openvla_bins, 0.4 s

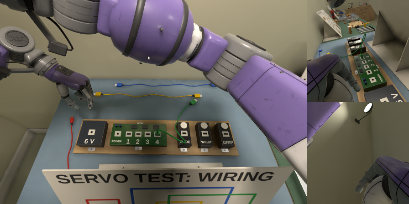R -313 -154 122, -93 -36 3, -21 47 -86, 17, tips 15 24 124, 15 69 126, 6 43 74, -10 40 66. L -230 15 454, 7 81 58, -100 7 4, 14, tips 15 -26 124, 15 -67 125, 6 -43 74, -10 -40 66. Base. Head 0 59. Camera 1340, 0 -52 -86

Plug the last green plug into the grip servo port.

149 172 133 151 103 81 45 128 128 128 128 128 128 128 128 128 128 128 128 90 125 126 128 128 128 35 128 128 128 128 128 128 128 128 128 128 128 128 128 128 128 128 128
